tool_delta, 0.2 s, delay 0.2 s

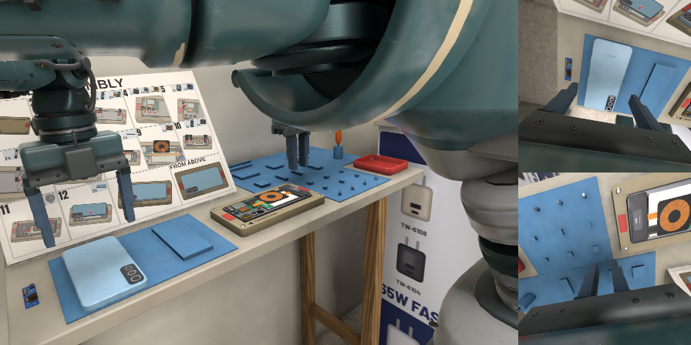R 75 221 726, 0 100 0, -79 0 -62, 22. L -244 197 414, 0 100 0, 80 0 61, 92. Base. Camera 271, -2 31 95, 100 6 0

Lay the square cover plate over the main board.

R458455502500500500500
